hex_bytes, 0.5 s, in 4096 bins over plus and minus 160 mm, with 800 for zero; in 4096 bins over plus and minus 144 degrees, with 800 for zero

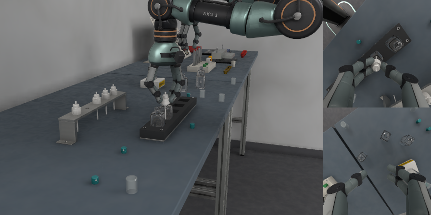R 119 151 1447, 0 100 0, -70 0 -72, 45, tips 0 -32 145, 12 30 146, -12 30 147. L 9 230 888, 0 100 0, -90 0 -44, 12, tips 0 15 145, 12 -14 147, -12 -14 146. Base. Camera 1164, 0 28 96, 100 0 0

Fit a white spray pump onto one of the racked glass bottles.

800800800800800800A4D8008008008008008008008008007F37F68058018029FCFF4800800800800800800800800800800800800
